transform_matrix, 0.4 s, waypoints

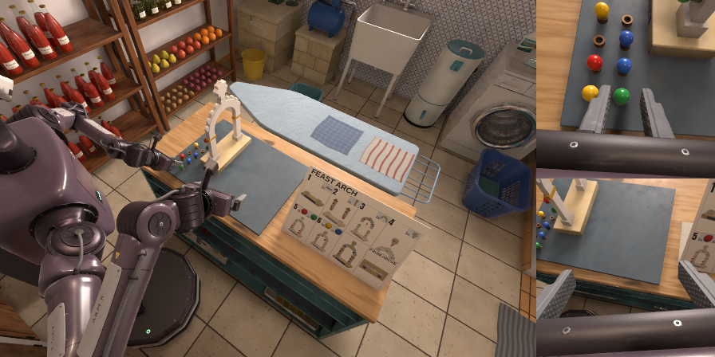R 411 -253 372, 58 41 -71, 57 -82 0, 110. L 405 161 86, 63 18 -75, 31 -95 4, 31. Base. Camera 254 -610 968, 39 44 -81, 80 -60 6
right matrix: 0.581 0.570 0.581 0.411 0.400 -0.822 0.406 -0.253 0.709 -0.004 -0.705 0.372; gripper: 0.110
left matrix: 0.710 0.311 0.632 0.405 0.257 -0.950 0.179 0.161 0.656 0.035 -0.754 0.086; gripper: 0.031
base: 0.000 0.000 0.000

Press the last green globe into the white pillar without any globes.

right matrix: 0.581 0.570 0.581 0.412 0.401 -0.822 0.406 -0.253 0.708 -0.003 -0.706 0.372
left matrix: 0.728 0.307 0.613 0.408 0.236 -0.952 0.196 0.165 0.644 0.002 -0.765 0.064
